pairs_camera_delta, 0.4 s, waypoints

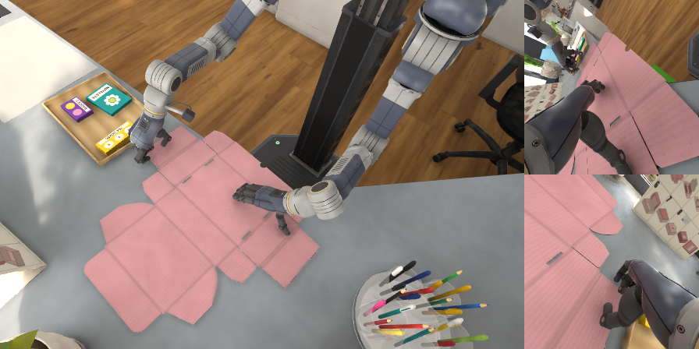R -308 -63 922, -4 42 90, -62 70 -36, 29, tips 16 17 107, 16 77 108, 6 44 74, -10 40 66, -21 39 60. L 0 112 877, -32 65 69, 73 63 -25, 96, tips 15 37 105, 21 -130 107, 3 -130 108, -13 -131 105, -30 -124 84. Base. Camera 1554, 11 -51 -86

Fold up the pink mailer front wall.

R: position x=+10 y=+4 z=-4 rotation rx=+0.0 ry=-3.0 rz=-4.7 grip=-1 thumb thumb_x=+0 thumb_y=+0 thumb_z=+0 index index_x=+0 index_y=+0 index_z=+0 middle middle_x=+0 middle_y=+0 middle_z=+0 little little_x=+0 little_y=+0 little_z=+0 | L: position x=+4 y=-12 z=-15 rotation rx=+0.1 ry=+0.2 rz=-0.5 thumb thumb_x=+0 thumb_y=-13 thumb_z=+11 index index_x=+0 index_y=+13 index_z=+10 middle middle_x=+1 middle_y=+13 middle_z=+10 ring ring_x=+0 ring_y=+14 ring_z=+11 little little_x=+2 little_y=+12 little_z=+12 | base forward=+0 left=+0 turn_left=+0.0
